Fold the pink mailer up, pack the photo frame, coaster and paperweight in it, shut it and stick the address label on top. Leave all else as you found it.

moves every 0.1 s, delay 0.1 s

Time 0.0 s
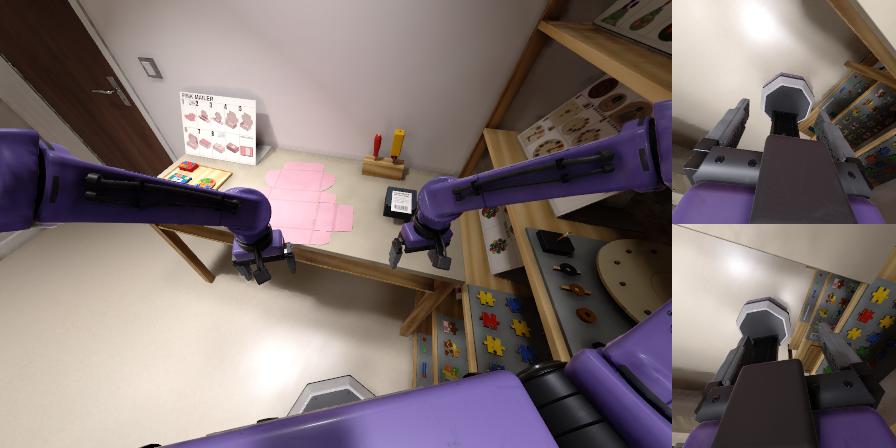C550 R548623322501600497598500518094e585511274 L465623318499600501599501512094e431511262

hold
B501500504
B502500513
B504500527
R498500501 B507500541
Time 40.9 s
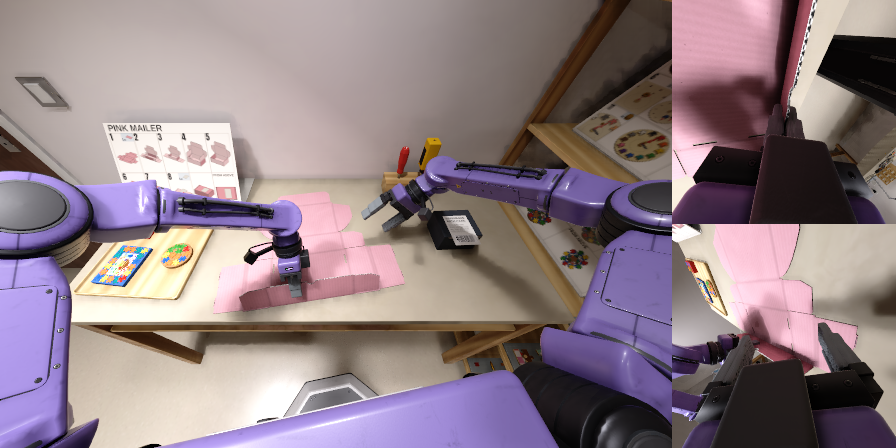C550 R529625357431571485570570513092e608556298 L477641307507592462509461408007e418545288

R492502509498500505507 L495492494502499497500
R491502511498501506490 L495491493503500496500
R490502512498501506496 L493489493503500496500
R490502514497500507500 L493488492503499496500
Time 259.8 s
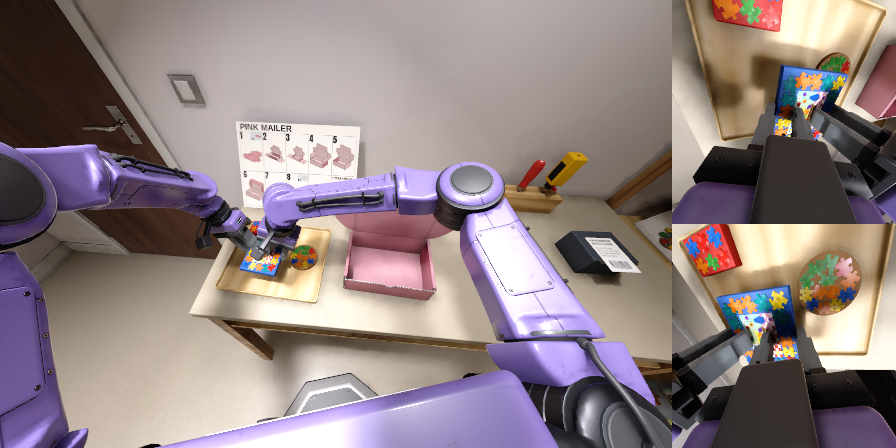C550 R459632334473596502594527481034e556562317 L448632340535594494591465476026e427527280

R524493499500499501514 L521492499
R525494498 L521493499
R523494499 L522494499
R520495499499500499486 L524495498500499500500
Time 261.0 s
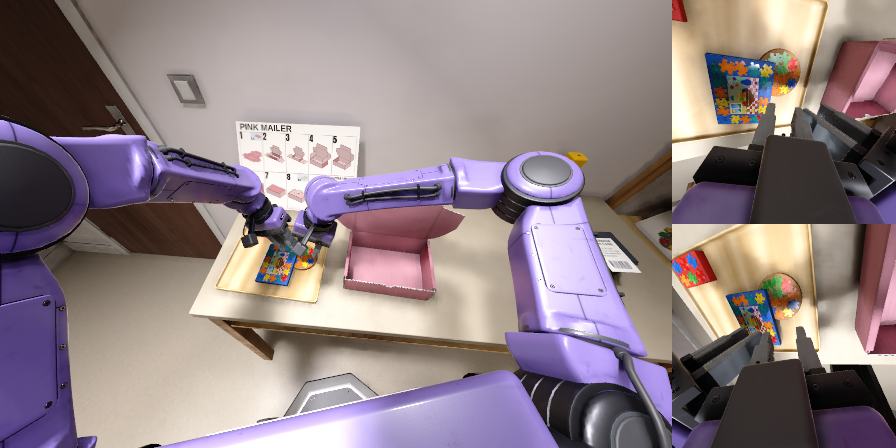C550 R481628334472596502594528482033e578556314 L476627338535594494591465477024e441523278

R517498500 L528498497500499499500
R518499499 L528499497
R519499499 L527499497
R520499498 L526499497
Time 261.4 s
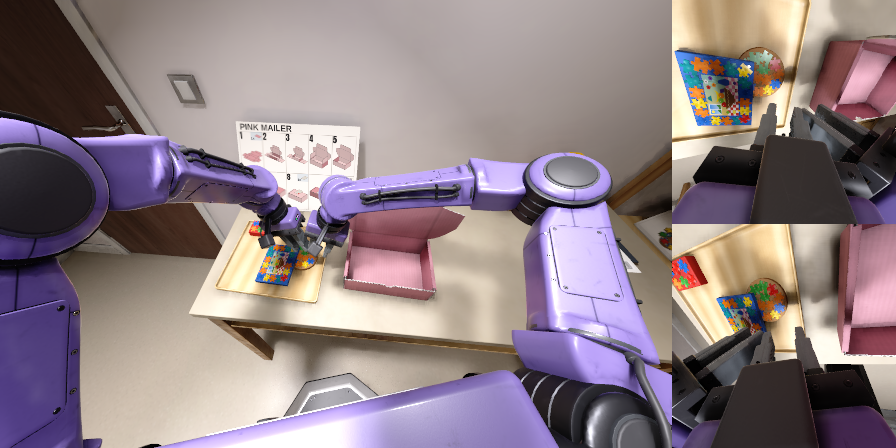C550 R489627333472596502595527483031e585555311 L484626337534594495591465478023e445523277

R521499498 L525499497
R522500498 L524500497
R522500498 L523500498
R523500498 L522500498
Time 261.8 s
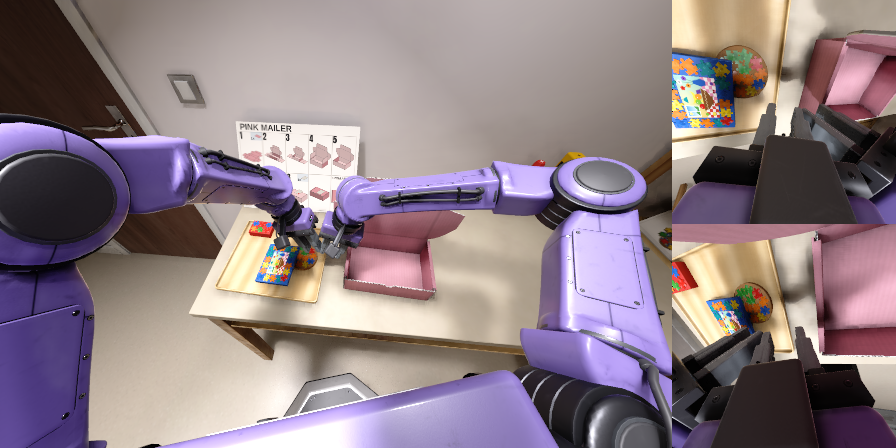C550 R497627332472596502594528483033e593555308 L492626337535594495591465478025e449524277

R523500498500499500500 L522500498
R524500498 L521500498
R525500498 L520500498
R523500498 L522500498
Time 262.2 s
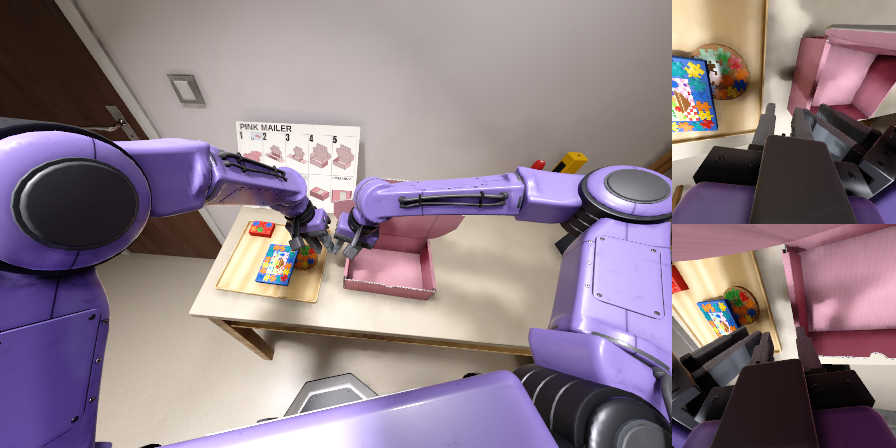C550 R506627331472596502595528484034e601556303 L500626336535593495591464478025e453524277

R520500498 L524500498500499500500
R518500499 L527500497
R517500499 L527499496
R499500500 L499500500
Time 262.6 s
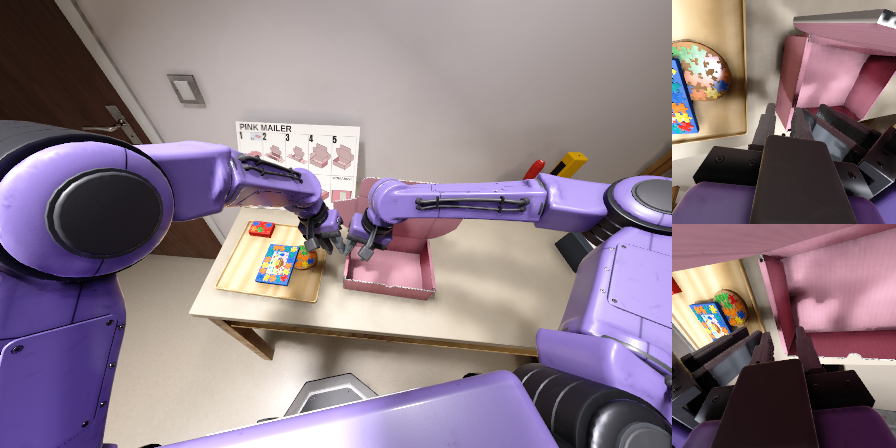C550 R511627331472596502595528484034e605557300 L505626335535593495591465478025e455525277

hold
hold
hold
hold
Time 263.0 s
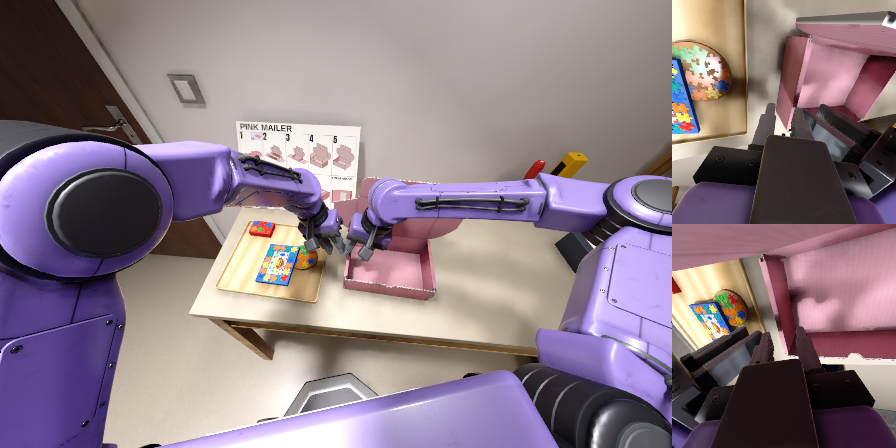C550 R511627331472596502595528484034e605557300 L506626335535593495591464478025e456525277

R499499500 L497500500
R499498500 L493500500e492499501
R499497500 L490499500
R500497500 L489499500e486498502
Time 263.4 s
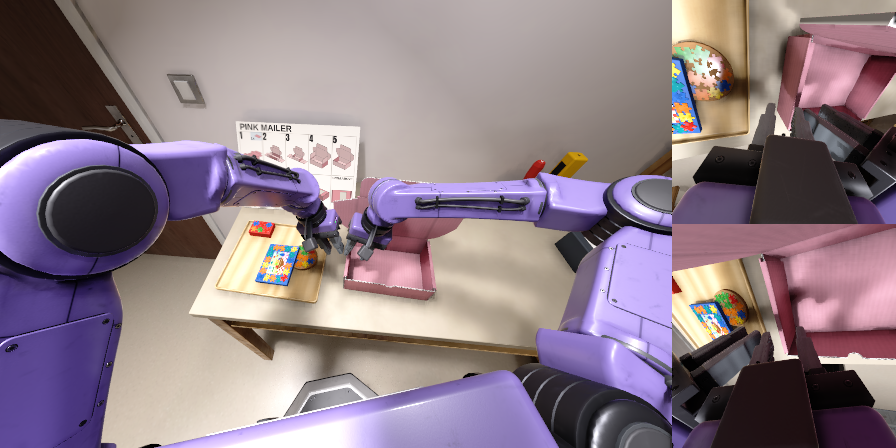C550 R511627331472596502595528483034e605556300 L504626335535593495591464478025e454525277

R499497499 L488499500
R499498499 L486499501500500500503
R498499499500500501500 L484500501500500501500
R496499499501500503500 L481500500500500502492
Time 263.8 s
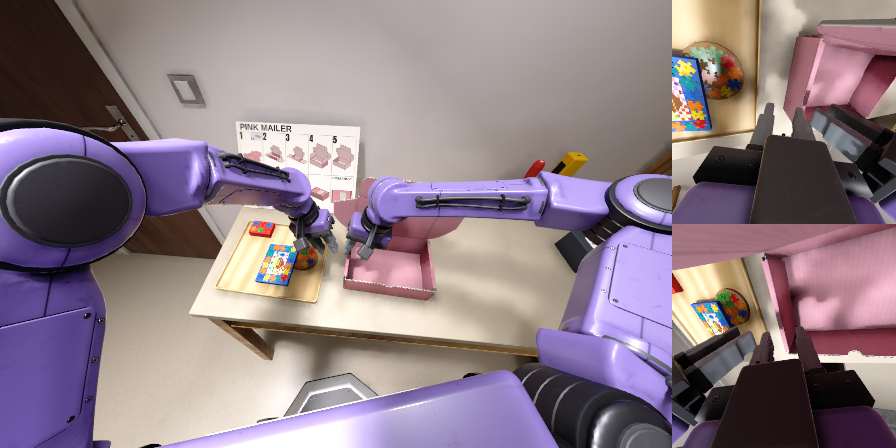C550 R511626331472596502595528483034e605556300 L499626336535593495591464478028e450524278

R493499499501500505500 L478500500500500503500
R489499498501500506500 L476500501500500504490
R485500497501500507500 L473500501501500504500
R482500495501500507504 L470500501501501504497
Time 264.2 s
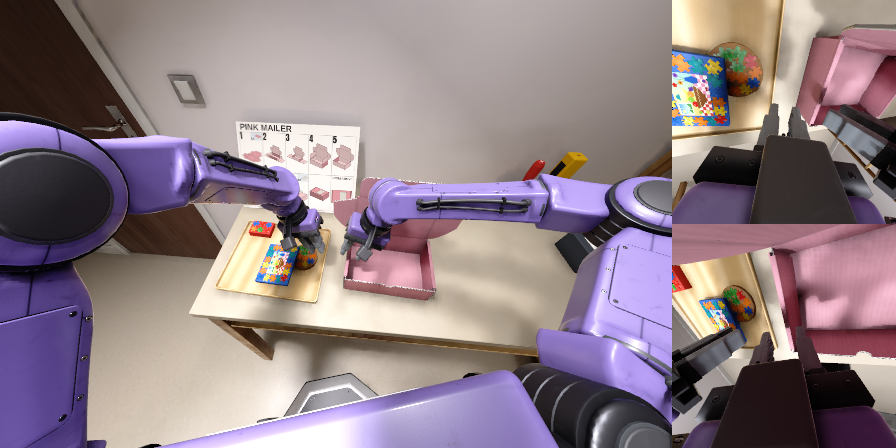C550 R507626330465594503592535484034e605557300 L490626336531595495592468478017e447523277

R479500494501501507500 L467501500501501504500
R477500494501501507497 L464502501500501505496
R476500494502500508500e494506506 L462503501500500505500
R476500495502500508500 L462503501500500505500
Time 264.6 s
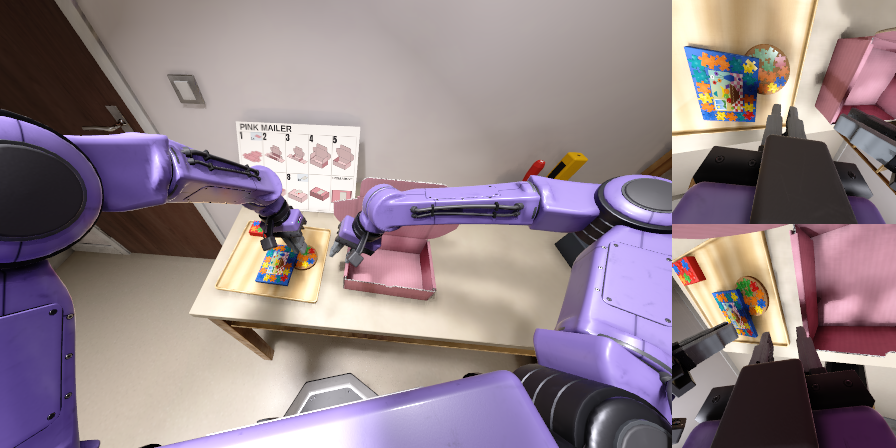C550 R500626328457590505589543484035e603558302 L478627336526596496594474477010e444522276

R476500496502500508500 L461503500501500505500
R475502496501500508500 L461504500501500505500
R472506496501500508500 L458508501501500506500
R470510497501500508505e485511512 L457512501501500506496
